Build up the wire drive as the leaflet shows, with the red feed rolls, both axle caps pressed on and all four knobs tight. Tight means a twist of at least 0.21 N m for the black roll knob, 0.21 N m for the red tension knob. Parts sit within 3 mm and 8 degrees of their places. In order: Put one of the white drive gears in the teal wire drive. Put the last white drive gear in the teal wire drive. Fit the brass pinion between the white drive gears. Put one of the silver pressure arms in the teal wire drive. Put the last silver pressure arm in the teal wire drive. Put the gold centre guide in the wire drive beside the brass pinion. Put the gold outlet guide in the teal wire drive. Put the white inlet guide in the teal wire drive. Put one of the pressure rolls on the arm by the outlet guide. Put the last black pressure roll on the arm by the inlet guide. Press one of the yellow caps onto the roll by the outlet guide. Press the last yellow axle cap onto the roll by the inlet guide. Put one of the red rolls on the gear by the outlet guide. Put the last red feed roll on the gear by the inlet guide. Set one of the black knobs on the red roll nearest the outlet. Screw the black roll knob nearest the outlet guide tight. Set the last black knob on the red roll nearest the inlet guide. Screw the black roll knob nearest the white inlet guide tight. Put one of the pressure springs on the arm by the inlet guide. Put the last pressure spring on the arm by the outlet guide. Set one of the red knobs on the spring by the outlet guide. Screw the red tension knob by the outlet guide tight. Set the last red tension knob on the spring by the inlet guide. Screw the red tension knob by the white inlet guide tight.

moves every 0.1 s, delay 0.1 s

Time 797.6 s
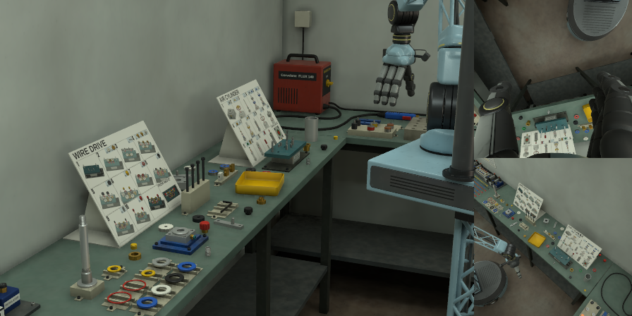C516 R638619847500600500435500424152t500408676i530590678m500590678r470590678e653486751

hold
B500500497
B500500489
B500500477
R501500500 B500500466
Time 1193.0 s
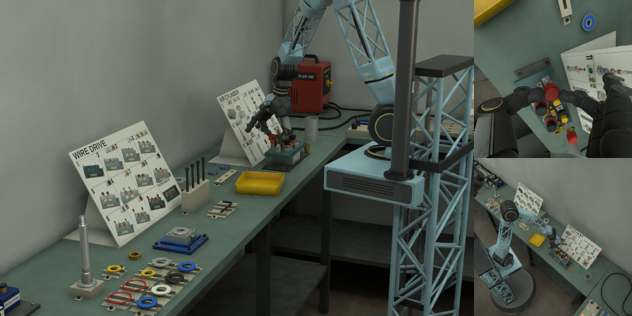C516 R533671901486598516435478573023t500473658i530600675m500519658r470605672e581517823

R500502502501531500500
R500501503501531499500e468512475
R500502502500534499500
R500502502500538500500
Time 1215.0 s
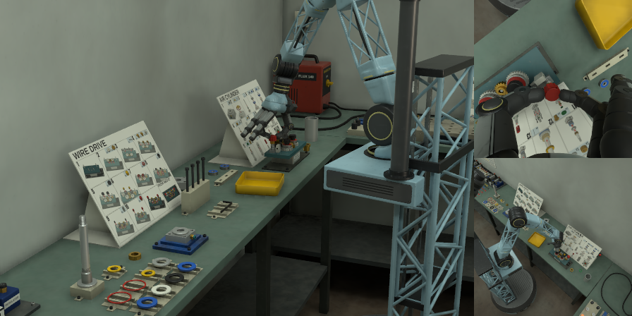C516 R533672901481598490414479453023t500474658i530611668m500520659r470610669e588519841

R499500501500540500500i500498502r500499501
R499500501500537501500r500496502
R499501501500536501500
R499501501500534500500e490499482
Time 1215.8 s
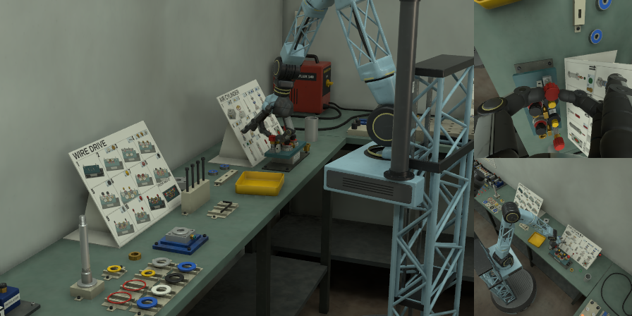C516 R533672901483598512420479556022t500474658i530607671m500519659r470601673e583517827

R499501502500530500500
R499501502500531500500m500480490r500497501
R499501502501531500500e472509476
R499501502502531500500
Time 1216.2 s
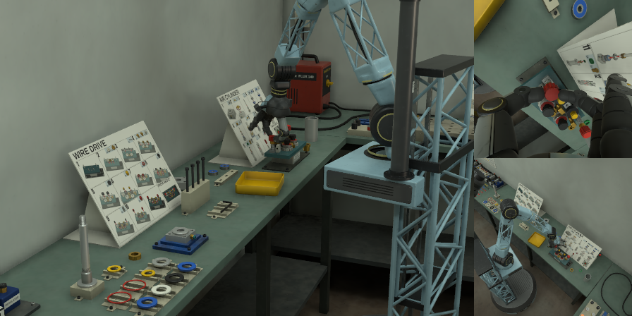C516 R533672902491598519460480589022t500474659i530607671m500519659r470596676e572520816

R500501502501532500500
R500501502501536500500
R500501502501541499500
R500501502501544499500e451532469
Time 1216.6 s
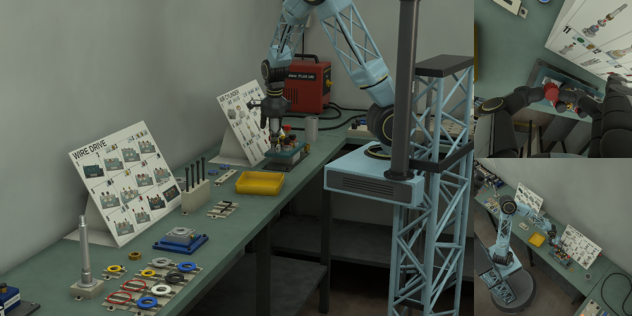C516 R534672901502598521511479597022t500474659i530607671m500519659r470595676e558527805

R500501502501545499500
R500501502501547499500
R501501502500548499500
R501501502500549499500e458542492
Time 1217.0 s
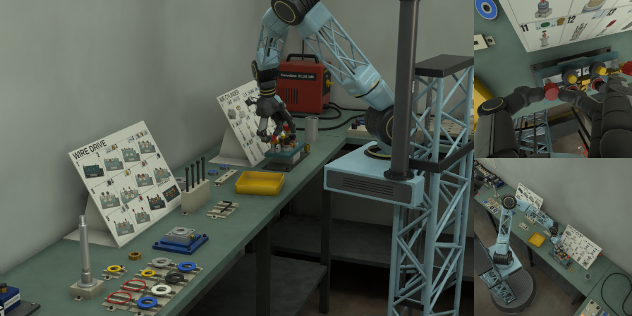C516 R534672901514598516565479573022t500473659i530607671m500519659r470595676e543539797

R501501502500550499500
R501501502500550499500
R501501502500550500500t500517490m500481490r500499500
R501501501500550500500t500513493m500485493e475532511
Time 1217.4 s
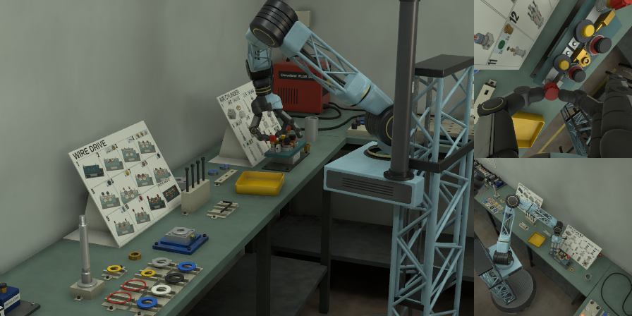C516 R534672901521598501597479509022t500474659i530607671m500519659r470595676e527555796

R501501501500543499500t500504498i500501500m500494498r500501500
R502501502499532499500t500499500m500499500r500501500
R501499501499509500500m500500499
R500495501499487500500t500499500i500500501m500501500
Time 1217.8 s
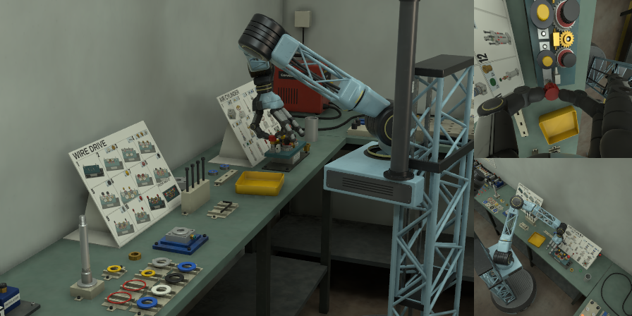C516 R534671901518598489583479448023t500473659i530607671m500519660r470596676e520564800

R499493500500471500500t500499500i500498502m500501500
R499493500500464500500t500497500i500499501m500503500
R500497500501463505500t500495499i500506496m500507500r500509495e523471492
R501503500501464511500t500504499i500518485m500499501r500529481
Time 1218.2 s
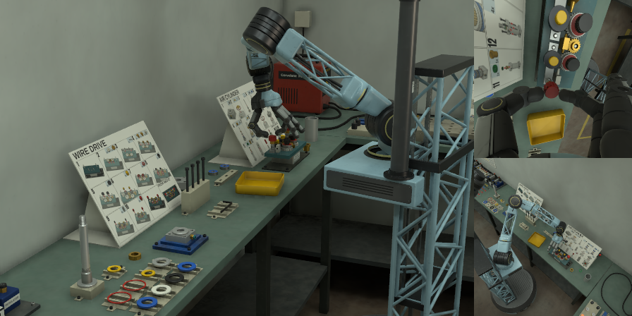C516 R534669901521598495596479482026t500472659i530606671m500521660r470595676e525558797

R502506500499468513500t500508499m500496501
R502505500498474513500m500496500
R501503501498485510500t500506500m500495500
R502501500499495504500t500501499m500497498
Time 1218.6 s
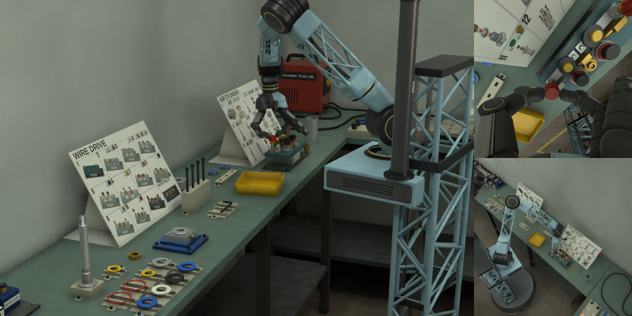C516 R534671901502600500594498533023t500475658i530618662m500521660r470623658e542539804

Rt500502498i500504496m500494498r500498502
R501502499t500503498i500503498r500495504
Ri500502498m500495498
Ri500502498r500497502
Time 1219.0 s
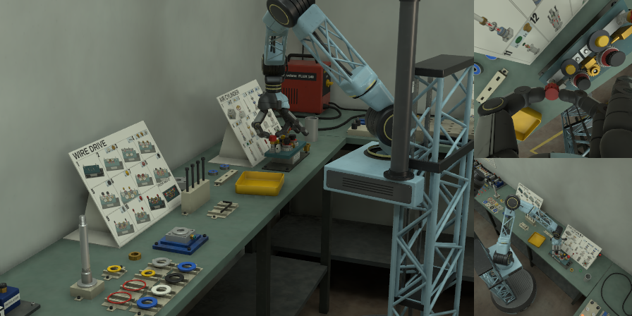C516 R534671901500600500594500535022t500474658i530619662m500519660r470621660e542539805

R501501500500501500500r500497502
R501502499500510500500i500497502
R501502499500522500500e486513492
R500502499500535500500
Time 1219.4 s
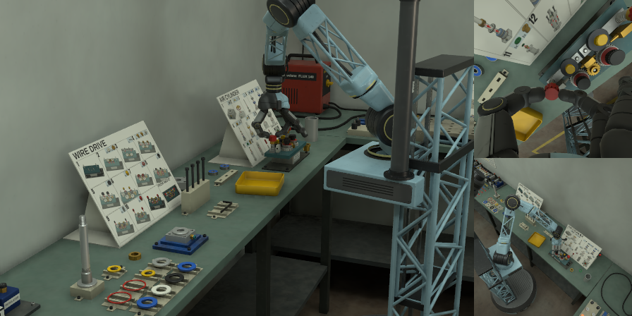C516 R534671901500600500596500529022t500474658i530619661m500519660r470618663e542539804

R500502499499543500500
R500502498499541500500
R499502499500534500500e481521489
R500502500500521500500
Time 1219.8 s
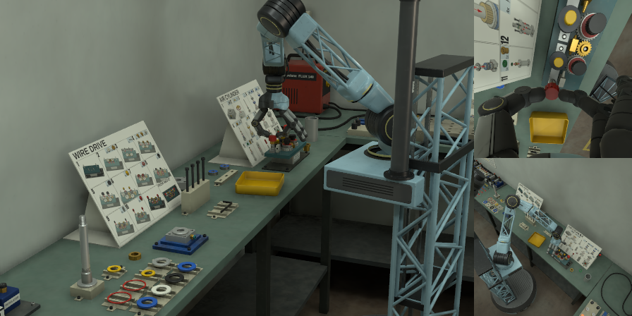C516 R534671901499600500597501474022t500475658i530617663m500520659r470617663e534547799

Ri500498502m500494498r500498502
hold
hold
hold
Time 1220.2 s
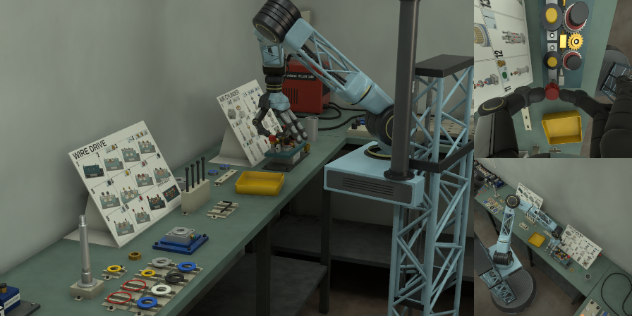C516 R534671901499600500591501458022t500475658i530616664m500520660r470616664e531550798

R499502499500510500500
R499502499500518500500i500499501r500499501
R499502499499513499500
hold
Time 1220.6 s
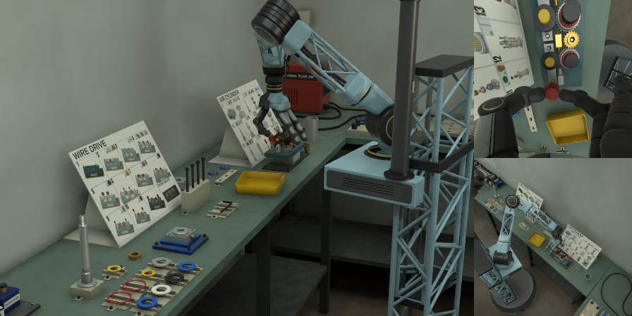C516 R534671901499600500583501444022t500475658i530615665m500520660r470615665e529553797

R499502500500501500500t500504498i500501499m500493498r500500499
Rt500503499i500502498m500495499r500501499
hold
Ri500500499
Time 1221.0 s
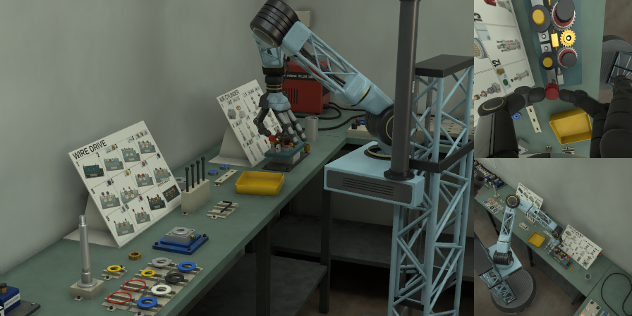C516 R534671901500600500583500444022t500475658i530615665m500520659r470615665e529553796

hold
hold
Rt500501499i500501500m500497499
Rt500499500m500499500
Rm500501500
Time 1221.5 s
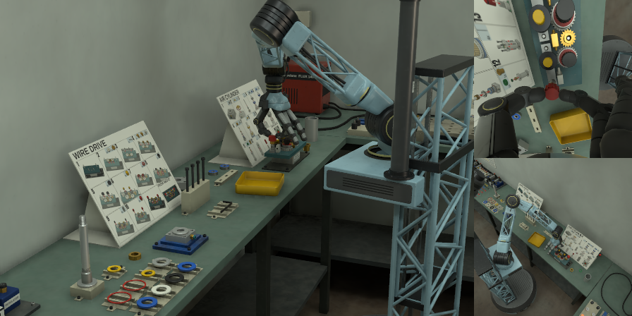C516 R534671901500600500583500444023t500475658i530616664m500520659r470616664e529553796

hold
Rt500498500m500502500
Rt500498500
Rt500498500m500502501
Rm500502501
R500497500t500497500m500504501
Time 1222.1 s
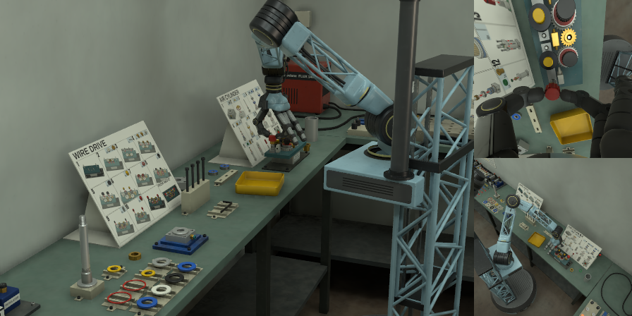C516 R534671901500600500582500443027t500472658i530616664m500523660r470616664e529553796

R500491500t500494500i500504497m500508500r500504497
R502481499t500498500i500505495m500504500r500506495
R504472499t500496500i500506495m500505500r500507494e509491491
R509464497t500494500i500505496m500506500
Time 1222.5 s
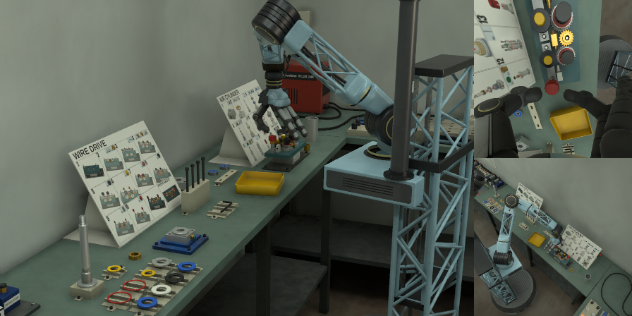C516 R535663901499600500582501443037t500469657i530620661m500529660r470621660e532550794

R514459494t500491505i500504497m500509505r500504497
R519457492t500489511m500511511
R521459492t500490514i500501499m500507512
R518467493t500492512m500508511
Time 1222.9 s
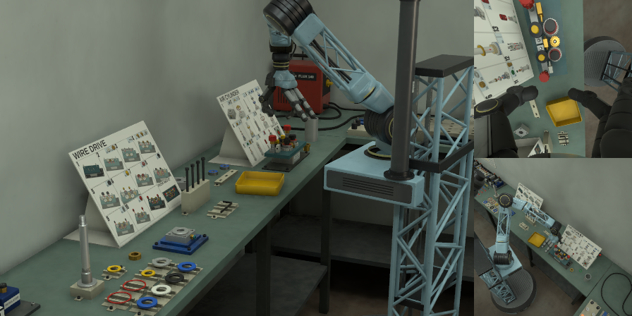C516 R541647898499600501582501443057t500459664i530624657m500540668r470625657e539544789

R512478495m500505507
R506489498m500503504
hold
R500499500
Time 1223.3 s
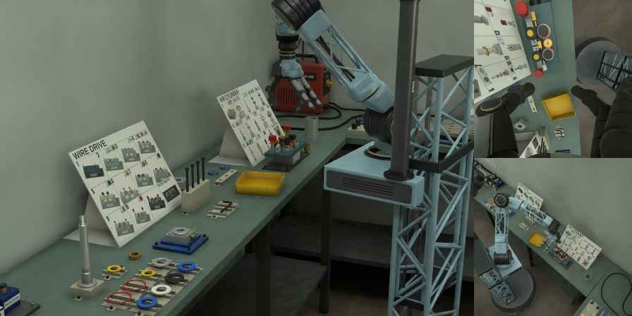C516 R545639896499600500582501443070t500452675i530623658m500546676r470625657e545539785

hold
Rt500499500
Rt500499500
hold
